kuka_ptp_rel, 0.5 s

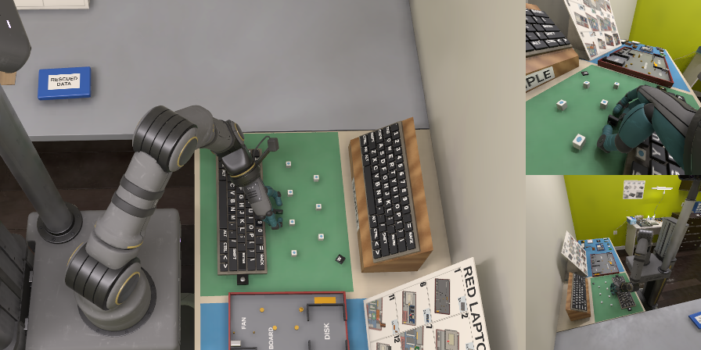R joints -55 45 0 109 125 -62 20, 391 205 4, 57 0 -82, 0 -100 0, 15, tips 14 20 91, 14 59 92, 6 37 62. Torso joints 529. Base. Camera 274 -389 1443, 5 43 -90, 100 -4 4

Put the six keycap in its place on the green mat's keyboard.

PTP_REL {A1 -0.36, A2 1.18, A3 0.88, A4 -3.07, A5 1.03, A6 -1.92, A7 -1.04}
GRIP(15.0)
